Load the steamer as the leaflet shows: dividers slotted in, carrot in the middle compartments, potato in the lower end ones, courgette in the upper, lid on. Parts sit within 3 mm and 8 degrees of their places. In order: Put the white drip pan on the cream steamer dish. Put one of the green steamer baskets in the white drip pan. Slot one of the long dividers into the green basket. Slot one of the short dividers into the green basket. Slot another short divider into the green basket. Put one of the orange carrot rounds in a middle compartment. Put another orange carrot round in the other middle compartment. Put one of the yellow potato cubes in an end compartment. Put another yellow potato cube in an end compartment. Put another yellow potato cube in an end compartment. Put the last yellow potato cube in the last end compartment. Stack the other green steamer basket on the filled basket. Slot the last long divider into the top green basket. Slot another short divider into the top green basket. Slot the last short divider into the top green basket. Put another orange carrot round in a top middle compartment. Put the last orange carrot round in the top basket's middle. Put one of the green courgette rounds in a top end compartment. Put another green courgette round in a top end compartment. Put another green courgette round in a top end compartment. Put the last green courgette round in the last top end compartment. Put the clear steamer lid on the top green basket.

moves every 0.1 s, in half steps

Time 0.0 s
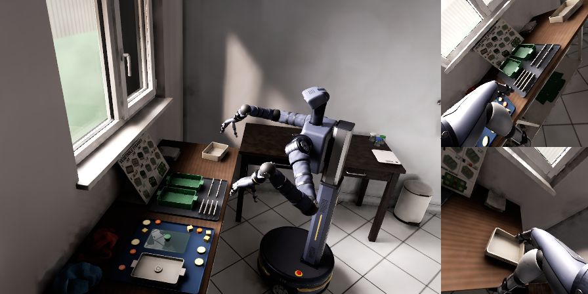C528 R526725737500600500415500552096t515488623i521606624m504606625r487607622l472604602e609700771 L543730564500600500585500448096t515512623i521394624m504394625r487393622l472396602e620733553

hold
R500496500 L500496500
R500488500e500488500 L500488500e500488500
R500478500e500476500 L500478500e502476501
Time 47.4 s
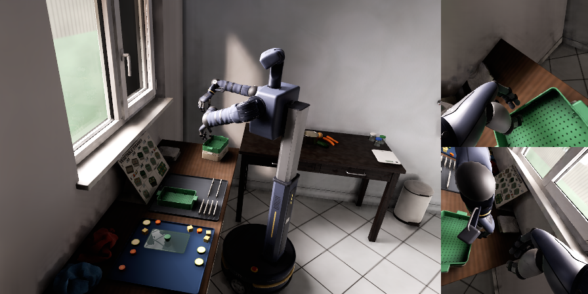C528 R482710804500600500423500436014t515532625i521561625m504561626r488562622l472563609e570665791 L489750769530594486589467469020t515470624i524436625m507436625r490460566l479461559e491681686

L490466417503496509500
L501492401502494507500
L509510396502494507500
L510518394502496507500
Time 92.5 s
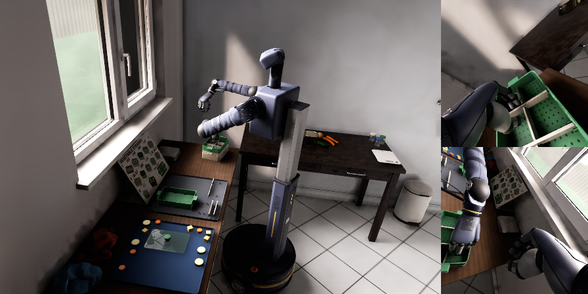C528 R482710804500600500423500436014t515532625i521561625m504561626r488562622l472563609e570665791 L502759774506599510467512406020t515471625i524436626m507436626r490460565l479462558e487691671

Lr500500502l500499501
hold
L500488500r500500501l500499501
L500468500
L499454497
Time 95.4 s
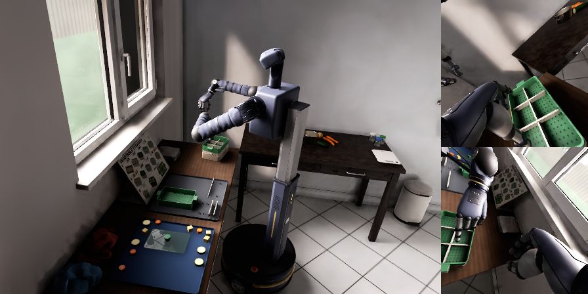C528 R482710804500600500423500436014t515532625i521561625m504561626r488562622l472563609e570665791 L498741762506599510467512406072t515512623i516395624m506456574r490460566l478461559e481692656

Le544550500
Le546548502
Le549544506
Le552542509
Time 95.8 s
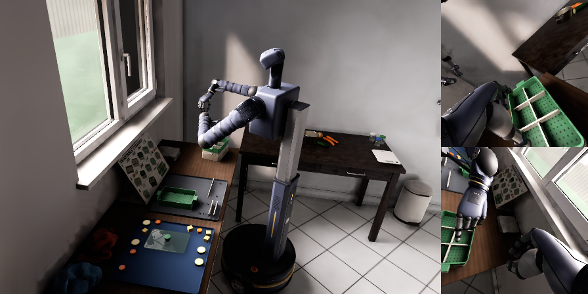C528 R482710804500600500423500436014t515532625i521561625m504561626r488562622l472563609e570665791 L498741762506599510467512406072t515512623i516395624m506456574r490460566l478461559e491703657

L500498500e554538514
Le556536516
L499500496t500492502i499503501e554530514
L491504470499492502500t500484501i499511501e527524477
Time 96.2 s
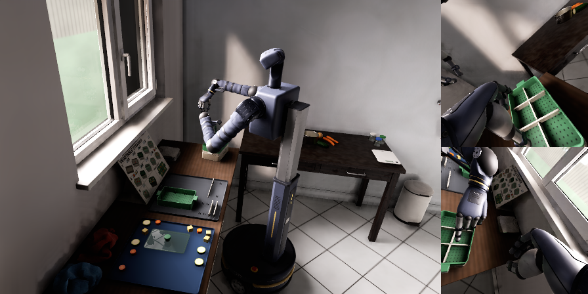C528 R482710804500600500423500436014t515532625i521561625m504561626r488562622l472563609e570665791 L498741762506599510467512406072t515512623i516395624m506456574r490460566l478461559e503711660

L480508439499484502500t500484501
L470512412497478501500t500489500i500513500
L466512398498474499500t500489500i500512500
L466512394498474499500t500486500i500513500
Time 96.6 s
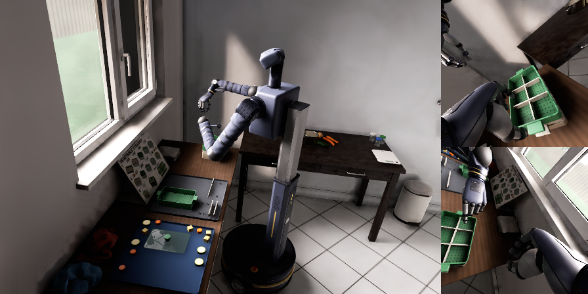C528 R482710804500600500423500436014t515532625i521561625m504561626r488562622l472563609e570665791 L492743744504599510482511402046t515494624i515411625m506456574r490460566l478461559e504716642

L467512396497474501500t500487500i500513500
L466512398497474501500t500495500i500508500
L465514396498474499500t501497500i501505500m500500499r500500499e526502403
L465516396498474499500t500501500i500502500m501500500r500501500
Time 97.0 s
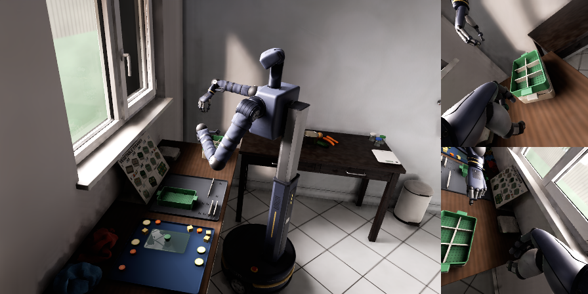C528 R482710804500600500423500436014t515532625i521561625m504561626r488562622l472563609e570665791 L485746721502599510502510401029t515483625i515423625m506457574r490460566l478461559e508717619

L465516396497474501500t500498500i500504500r500501500
L465516396497472501500i500503500r500500501
L467514396496472499500t501490499i501509499m500500498r500499498l501500499
L464512398496474499500t500498500i500502500m499500500r500499500l501500500
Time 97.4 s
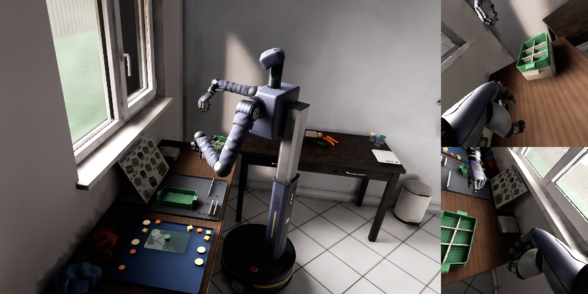C528 R482710804500600500423500436014t515532625i521561625m504561626r488562622l472563609e570665791 L477749697500600508523508403024t515480624i515428625m507456574r490460566l479461559e515713599

L463510397498474499500t501491499i501508499m499500499r500500498l500500499e535470427
L465512396498474499500t499503500i499496500m500500501r500500501l500500501
L467512396497474501500i499497500m500500501
L467512396496474501500i499495501
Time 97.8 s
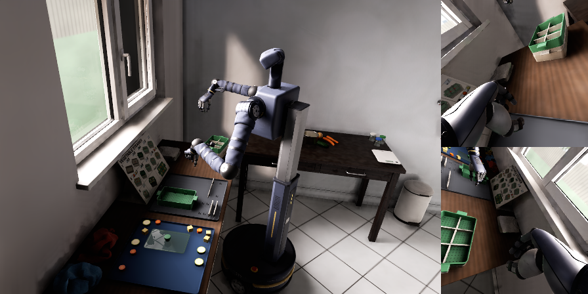C528 R482710804500600500423500436014t515532625i521561625m504561626r488562622l472563609e570665791 L469752674498600507542507410020t515478624i515429625m506457574r490460566l479461559e523706583

L467514396496472499500
L464514398498472499500e541472459
L466512398498474499500e540474467
L465512396496474499500
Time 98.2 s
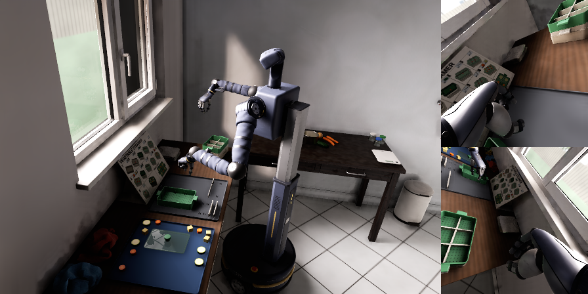C528 R482710804500600500423500436014t515532625i521561625m504561626r488562622l472563609e570665791 L462754651498600505560506420023t515480624i515427626m506457574r490460566l479461560e532699573

L464512393496474499500
L463512395498472499500
L463512397498472499500
L463514395498474499500
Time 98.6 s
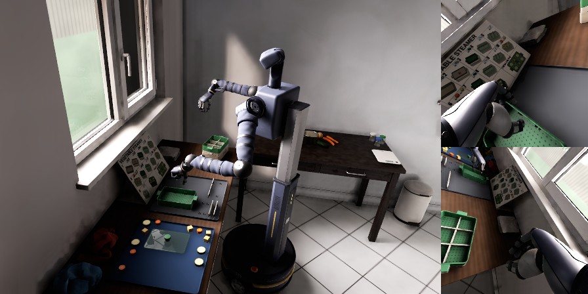C528 R482710804500600500423500436014t515532625i521561625m504561626r488562622l472563609e570665791 L455757631498600504573504432023t515480624i515427626m506457574r490460566l479461560e537693568

L466514394496474499500
L466514394496472499500
L463512395498472499500
L463512395498474499500
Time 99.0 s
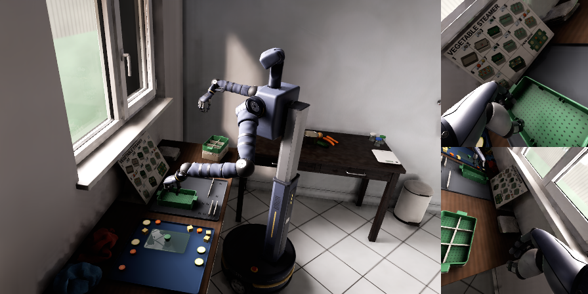C528 R482710804500600500423500436014t515532625i521561625m504561626r488562622l472563609e570665791 L447760607498600502586502449023t515480624i515427626m506457574r490460566l479461560e539690566

L465510396498474499500
L465510396498474499500
L464512398498474499500
L464514399498474499500
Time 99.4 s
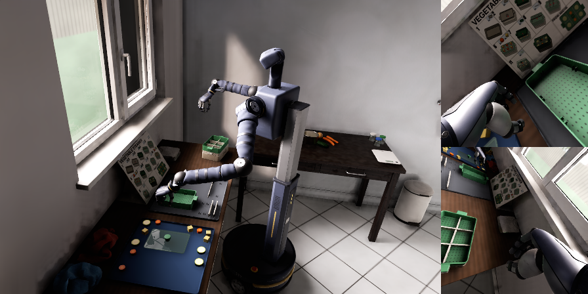C528 R482710804500600500423500436014t515532625i521561625m504561626r488562622l472563609e570665791 L439762584499600501594501467023t515480624i515427626m506457574r490460566l479461560e536689565

L466516406498474499500
L474518432498482499500
L485518461498490499500
L494512481
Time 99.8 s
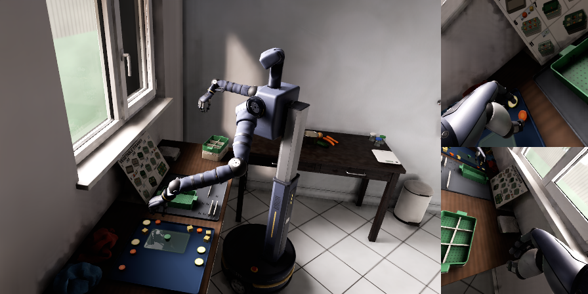C528 R482710804500600500423500436014t515532625i521561625m504561626r488562622l472563609e570665791 L433766566500600501599500483023t515480624i515427626m506457574r490460566l479461560e530691567

L498504493497498501500
hold
L500500500
hold
hold
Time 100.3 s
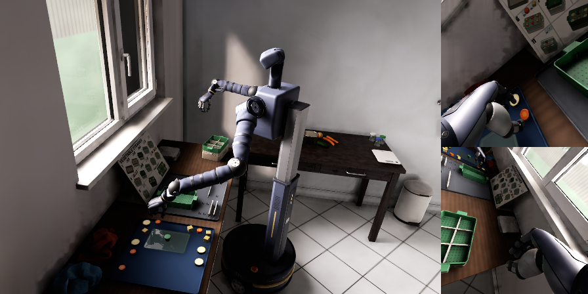C528 R482710804500600500423500436014t515532625i521561625m504561626r488562622l472563609e570665791 L432767565500600500599500484023t515480624i515427626m506457574r490460566l479461560e529691567

hold
L503520499501500498500
L505542497
L503546497
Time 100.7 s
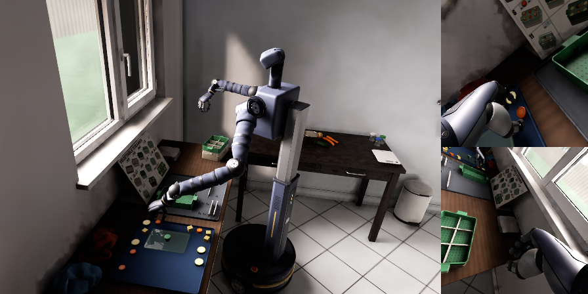C528 R482710804500600500423500436014t515532625i521561625m504561626r488562622l472563609e570665791 L433773564501600500599500484023t515480624i515427626m506457574r490460566l479461560e528693569

L501538498
L500522500
hold
hold
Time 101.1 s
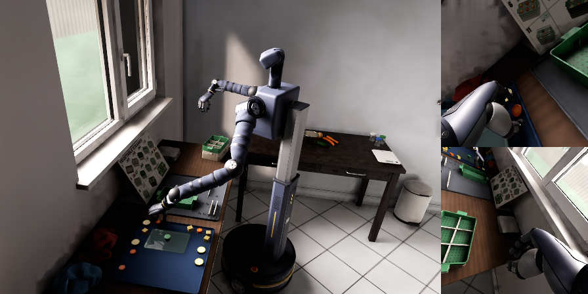C528 R482710804500600500423500436014t515532625i521561625m504561626r488562622l472563609e570665791 L433777564500600500599500484023t515480624i515427626m506457574r490460566l479461560e527696572

hold
hold
Lt500495500i500506500
hold
Lt500495500i500506500
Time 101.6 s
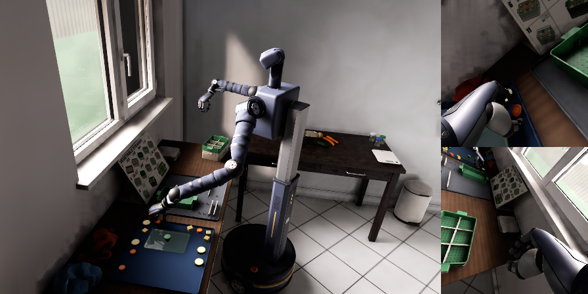C528 R482710804500600500423500436014t515532625i521561625m504561626r488562622l472563609e570665791 L433777564500600500599500484018t515477624i515430626m506457574r490460566l479461560e527696572

Lt500496500i500505499
Lt500496500
Lt500499500i500501500
Lt501488497i502513497m500500499r500500499l500500499
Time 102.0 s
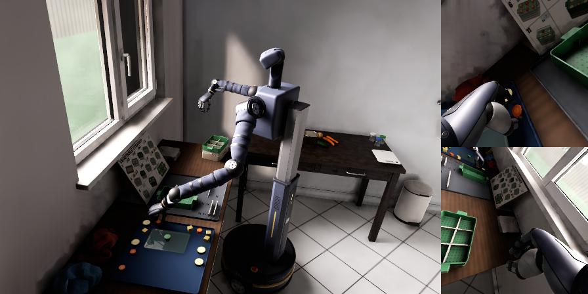C528 R482710804500600500423500436014t515532625i521561625m504561626r488562622l472563609e570665791 L433777564500600500599500484014t515474624i515434625m506457574r490460566l479461560e527696572

Lt502476492i504526491m500500497r500500497l500500497
Lt503470488i505532486l501500497
Lt503473490i505527488m500500497r500500497
L501488503t503475491i505525490m500500497r500500497l501499497
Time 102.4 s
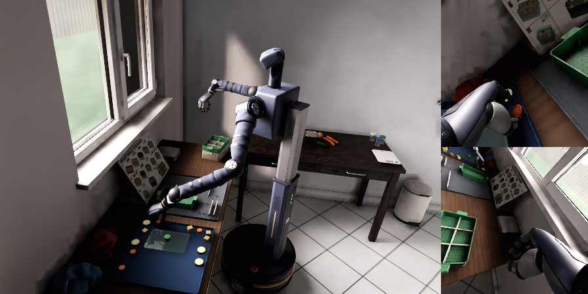C528 R482710804500600500423500436014t515532625i521561625m504561626r488562622l472563609e570665791 L433777564500600500599500484010t515472624i516436625m506457572r490460564l479461557e527696572

L502468507t502479493i503522492m500500497
L511456529500504500500t502483495i501519494m500500497r500500497
L525456565500510500500t508484496i494518493m500500497r500500497l500500498
L535460585500512500500t508486497i499515495m500500497l500500498
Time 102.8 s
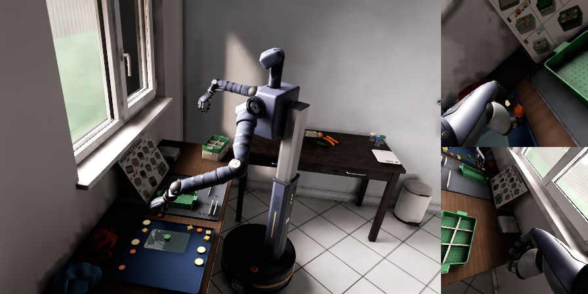C528 R482710804500600500423500436014t515532625i521561625m504561626r488562622l472563609e570665791 L434770569500600500598500482008t512470623i517438625m506457568r490460560l479460554e532692567

L537462592501512498500t506490498i501510497m500500497r500499497l500500498
L537466592501514498500t502493498i500506498m500500497l500499498
L537468592501514498500t500495499i500504499m500499498
L539468593501514498500t499497499i500502499m500499500r499498500l500499500
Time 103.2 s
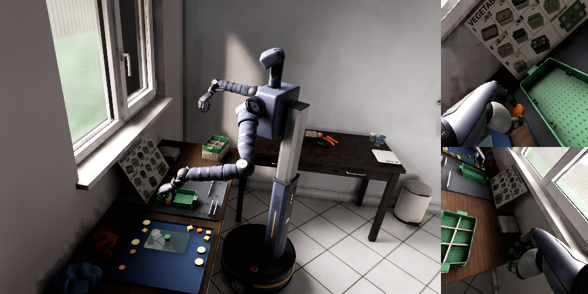C528 R482710804500600500423500436014t515532625i521561625m504561626r488562622l472563609e570665791 L442762589501600499596499472010t518472624i515437625m506456564r490459557l479459552e540691566

L539466593501514498500t499498499m500499502r499499501l500500502
L538466595500514500500i500502499m500500503r500500502
L537468597500514500500t499495499i500505499m500501503r500501503l500501502
L539472597501514498500t500490498i501510498r500500501
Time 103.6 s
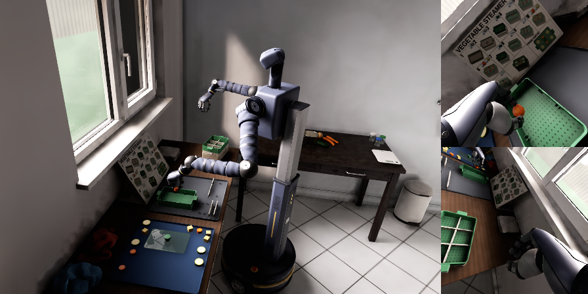C528 R482710804500600500423500436014t515532625i521561625m504561626r488562622l472563609e570665791 L452753613501600499592499461013t516473624i515435625m506456566r490459559l478459553e544693568

L542478596501514498500t501482495i503518495m500499500
L542482596501514498500t502478493i504522492m500499498r500499498l501499499
L541484600501516498500t501481494i503519493r500499497l501499498
L541488600501516498500t501484496i503516495m500500497
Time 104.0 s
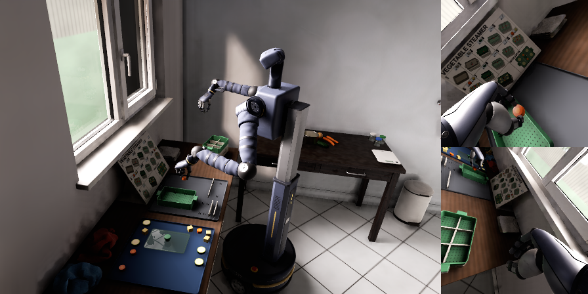C528 R482710804500600500423500436014t515532625i521561625m504561626r488562622l472563609e570665791 L461749634502600498587498451011t516472624i515436625m507456565r490458558l479459553e542698572

L541496600501514498500t500486497i502514496r500499498l500499498
L541498600500514500500t500487497i502513496m500499498
L539496597500514500500t500489497i501511497
L539496597501514498500t501492498i501508498
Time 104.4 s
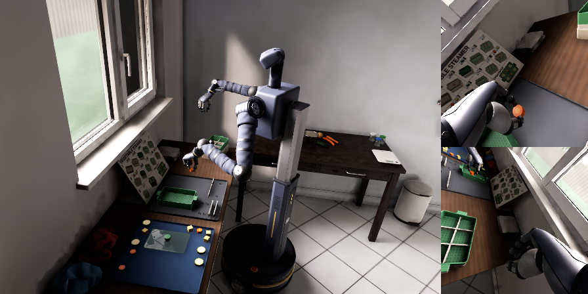C528 R482710804500600500423500436014t515532625i521561625m504561626r488562622l472563609e570665791 L468748654502600498582497443012t515473624i515436625m507455563r490457557l478458551e538707580

L541496600501514498500t501494499i501506499m500500501
L541496600501514498500t500495499i500505499m500501502r500501501l500501501
L541498598500516500500t500496499m500501503r500501502l500501502
L541498598500516500500i500504499m500501504r500501503l501501503
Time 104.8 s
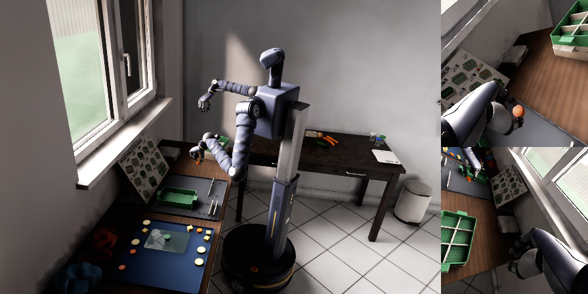C528 R482710804500600500423500436014t515532625i521561625m504561626r488562622l472563609e570665791 L478748678502600497574496433013t516473624i515435626m507456564r490458557l478459552e533716594

L541496598501514498500t500497499m500501504r500501503l501501503
L539496597501514498500m500500504r500501503l501501503
L539496599500514500500t500495499i501505498
L539496599500514500500t500492499i501508498m500499500l500500501
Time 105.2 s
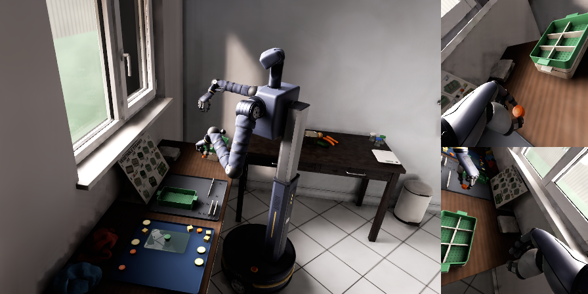C528 R482710804500600500423500436014t515532625i521561625m504561626r488562622l472563609e570665791 L486747698503600497567496426013t515474624i515435626m507456569r490459561l479460555e530722613

L541494598500514500500t500489498i501510497m500500497r500499498l500499498
L541494598500514500500t501485496i502514496e482508578
L541494600503516499500i502515496m500500497r500500497e453496571
L539496597501516498500t501488497i502513497m500500497r500499497l500499498e432486566
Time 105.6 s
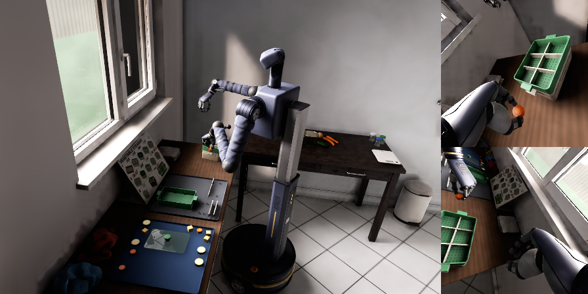C528 R482710804500600500423500436014t515532625i521561625m504561626r488562622l472563609e570665791 L496746723502600496558496418011t515472624i515436625m507456566r490458559l479459554e524724630

L539498597500514500500t501490498i502511497e428478571
L539498597501514498500t500492498i501509497m500499498l500499498e432470577
L541498598501514498500t500494499i501507498e454470582
L542498596501514498500t500495499i501505499m500500501r499500501l500501501e487478584
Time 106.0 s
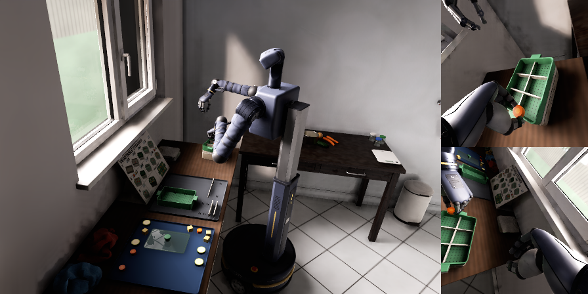C528 R482710804500600500423500436014t515532625i521561625m504561626r488562622l472563609e570665791 L505746744502600495548495413013t515473624i515436625m507455563r490457557l478458551e511718648

L541502592501512498500t500496499m500501503r499501502e509484581
L535506573503510499500l501501502
L521510545502508501500t500496499i500504499m499500503r500501502l501501502
L510510522t500496499m499500503r500501502l501501502
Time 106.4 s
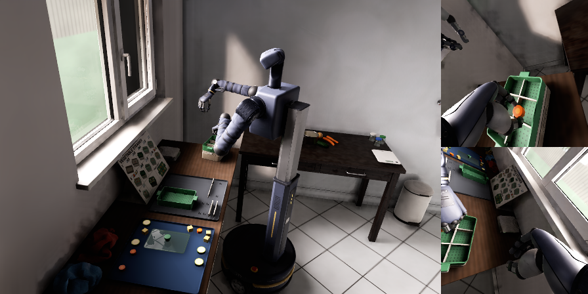C528 R482710804500600500423500436014t515532625i521561625m504561626r488562622l472563609e570665791 L512747760502600495542494409013t515474624i516436626m507456566r490458559l478459553e513715662

L504504508t500495499i500505499
Lt501494499i501506499m500500501r500500501
Lt501492498i501508498m500500499r500499499l500499499
L498500499
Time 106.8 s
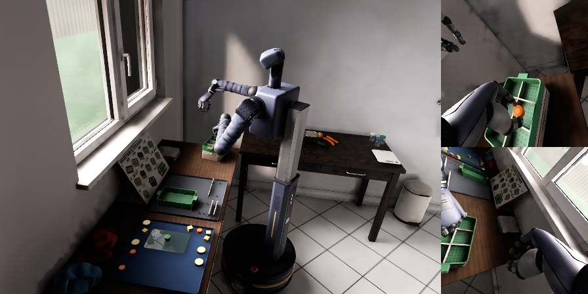C528 R482710804500600500423500436014t515532625i521561625m504561626r488562622l472563609e570665791 L512747761502600495541495409013t515473624i515436626m506456568r490459560l479460555e513715663

Lt501494499i501506498
Lt501495499
hold
Lt501490498i501509498m500499499r500500499
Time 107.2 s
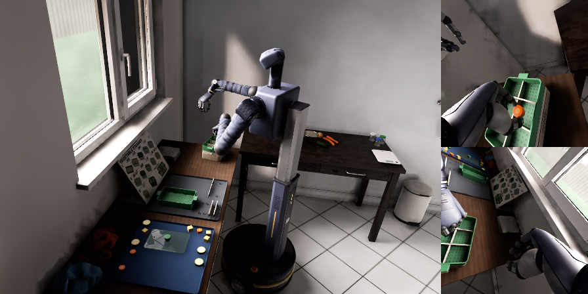C528 R482710804500600500423500436014t515532625i521561625m504561626r488562622l472563609e570665791 L512748761502600495541495409013t515474624i516436625m506456567r490458559l478459554e513715663

Lt501486497i502513497m500499498r500499498l500500499
Lt501485496i502514496m500500497l500499498
L500508500t500488497i501513496m500500497r500499498
L499522502t500491498i500510497r500499498l500499498
